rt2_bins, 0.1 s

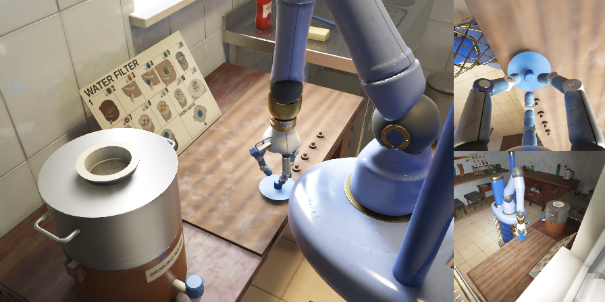R 336 -24 70, 0 0 -100, 82 -58 0, 33, tips 0 -25 146, 21 12 146, -21 12 146. Base. Camera -148 672 805, 54 -57 -62, -73 -68 -1

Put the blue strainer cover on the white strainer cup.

0 128 127 124 128 128 128 191 128 128 128 128 128 128 128 128 128 128 128 128
